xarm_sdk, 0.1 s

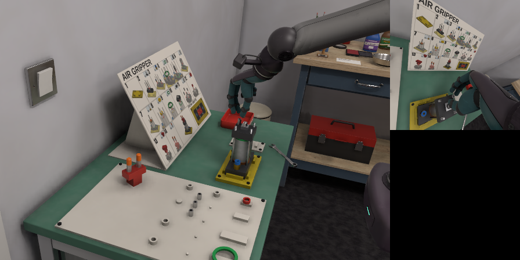R 513 -40 181, -1 2 -100, 76 -66 -2, 14, tips 15 32 124, 24 62 125, 6 61 125, -10 40 66, -22 39 59. Base. Camera 344 881 588, 27 -85 -46, -94 -33 6
arm.set_servo_cartesian([513.2, -40.3, 180.5, -179.0, -0.5, 49.0])
arm.set_gripper_position(126)
arm.move_thumb(15.0, 32.0, 124.4)
arm.move_index(23.8, 61.5, 125.4)
arm.move_middle(6.3, 61.0, 125.5)
arm.move_ring(-9.8, 40.1, 66.1)
arm.move_little(-21.6, 39.4, 59.5)
base.move(0.0, 0.0, 0.0)

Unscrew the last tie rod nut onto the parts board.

arm.set_servo_cartesian([515.0, -52.2, 178.8, -180.0, 0.1, 16.7])
arm.set_gripper_position(125)
arm.move_thumb(15.0, 31.9, 124.4)
arm.move_index(23.9, 61.7, 125.4)
arm.move_middle(6.3, 60.9, 125.1)
arm.move_ring(-9.8, 40.1, 66.3)
arm.move_little(-21.3, 39.5, 59.1)
